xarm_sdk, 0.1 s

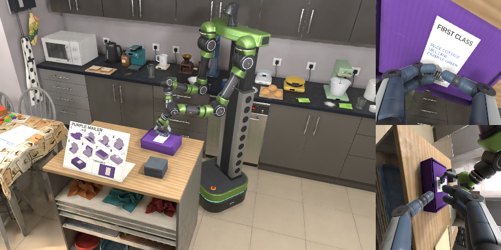R 507 -43 171, 37 82 -43, 36 30 88, 16, tips 0 -17 145, 12 16 147, -12 15 147. L 640 106 81, 0 0 -100, 83 -55 0, 9, tips 0 14 130, 12 -13 131, -12 -13 130. Base. Camera 1416 1689 1249, -45 -73 -52, -86 51 4
right.set_servo_cartesian([506.9, -42.6, 171.3, 116.0, -10.7, 150.3])
right.set_gripper_position(106)
right.move_thumb(0.0, -17.2, 145.5)
right.move_index(11.5, 15.9, 146.6)
right.move_middle(-11.5, 15.5, 146.6)
left.set_servo_cartesian([640.1, 106.4, 80.6, 179.9, -0.1, 56.6])
left.set_gripper_position(64)
left.move_thumb(0.0, 13.9, 130.1)
left.move_index(11.5, -12.5, 130.8)
left.move_middle(-11.5, -12.8, 130.5)
base.move(0.0, 0.0, 0.0)

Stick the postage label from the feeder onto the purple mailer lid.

right.set_servo_cartesian([506.4, -42.6, 171.2, 116.0, -10.7, 150.3])
right.set_gripper_position(110)
right.move_thumb(0.0, -17.1, 145.5)
right.move_index(11.5, 15.7, 146.9)
right.move_middle(-11.5, 15.0, 146.5)
left.set_servo_cartesian([629.7, 98.5, 71.0, 180.0, 0.0, 56.5])
left.set_gripper_position(67)
left.move_thumb(0.0, 13.9, 129.1)
left.move_index(11.5, -13.2, 130.1)
left.move_middle(-11.5, -12.9, 130.4)
base.move(-0.1, -0.1, 0.0)
